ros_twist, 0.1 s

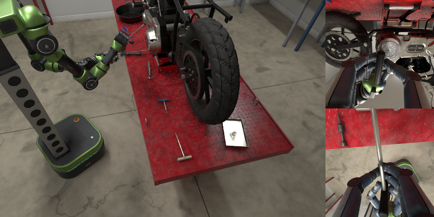R 572 -170 965, 13 22 -97, -48 -84 -26, 0, tips 0 -1 143, 12 4 146, -12 5 145. L 524 -150 955, 86 -50 0, 50 86 9, 14, tips 0 16 144, 12 -14 146, -12 -15 146. Base. Camera -165 -1317 1906, 47 46 -76, 72 -70 2

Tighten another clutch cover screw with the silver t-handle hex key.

right_twist: {linear: {x: 0.000, y: 0.000, z: 0.000}, angular: {x: 0.00, y: 0.00, z: 0.00}}
right_gripper: {position: 0.000}
right_thumb: {thumb_x: 0.000, thumb_y: 0.000, thumb_z: 0.000}
right_index: {index_x: 0.000, index_y: 0.000, index_z: 0.000}
right_middle: {middle_x: 0.000, middle_y: 0.000, middle_z: 0.000}
left_twist: {linear: {x: -0.002, y: 0.006, z: 0.004}, angular: {x: 0.00, y: 0.00, z: 0.00}}
left_gripper: {position: 0.012}
left_thumb: {thumb_x: 0.000, thumb_y: 0.000, thumb_z: 0.000}
left_index: {index_x: 0.000, index_y: 0.000, index_z: 0.000}
left_middle: {middle_x: 0.000, middle_y: 0.000, middle_z: 0.000}
cmd_vel: {linear: {x: 0.000, y: 0.000}, angular: {z: 0.00}}
